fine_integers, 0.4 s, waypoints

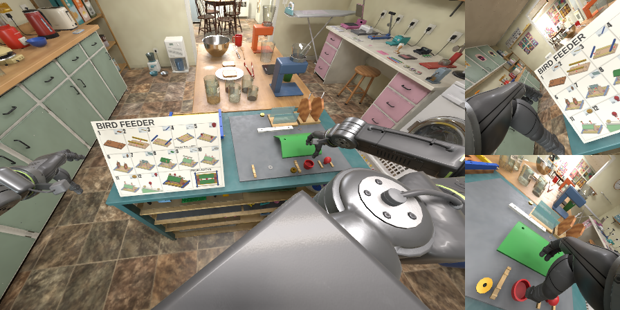R 263 -546 111, -3 2 -100, 78 -62 -3, 58, tips 12 4 104, 20 75 105, 5 75 105, -8 34 55, -18 32 50. L 532 172 236, 25 -7 -97, -93 25 -26, 81, tips 13 10 103, 18 -89 104, 3 -90 105, -11 -90 102, -24 -88 86. Base. Head -35 52. Camera 113 -44 599, 50 -35 -79, -57 -82 0
26250,-54580,11128,-28026,-13500,218,5796,1225,400,10427,2021,7452,10523,531,7460,10489,-844,3391,5546,-1803,3230,5008,53197,17181,23619,-18049,23529,-3081,8060,1265,1035,10330,1774,-8905,10425,335,-8955,10524,-1054,-9009,10211,-2367,-8788,8574,0,0,0,-6107,9072

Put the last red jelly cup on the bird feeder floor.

23980,-54377,8441,-28314,-13639,-45,5820,1225,500,10427,2031,7424,10524,525,7396,10493,-849,3400,5465,-1774,3238,4943,53212,17155,23623,-18048,23532,-3069,8060,1265,1035,10330,1774,-8905,10425,335,-8955,10524,-1054,-9010,10211,-2367,-8788,8574,-1,-3,-1,-6111,9072
